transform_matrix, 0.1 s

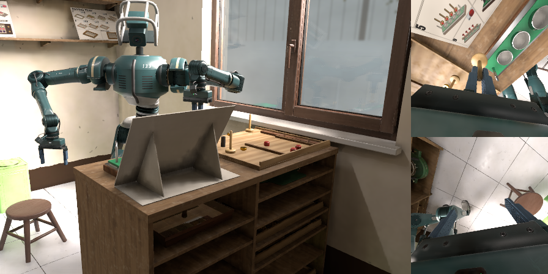R 281 -380 683, 0 0 -100, 0 -100 0, 110. L 452 359 962, 0 0 -100, -32 -95 0, 11. Base. Camera 1850 527 1244, -96 -9 -25, -10 99 2
right matrix: 1.000 -0.001 0.000 0.281 -0.001 -1.000 0.000 -0.380 0.000 0.000 -1.000 0.683; gripper: 0.110
left matrix: 0.948 -0.317 -0.003 0.452 -0.317 -0.948 0.001 0.359 -0.003 0.000 -1.000 0.962; gripper: 0.011
base: 0.000 0.000 0.000

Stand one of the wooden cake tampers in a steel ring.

left matrix: 0.922 -0.387 -0.002 0.475 -0.387 -0.922 0.002 0.315 -0.003 -0.001 -1.000 0.962; gripper: 0.008
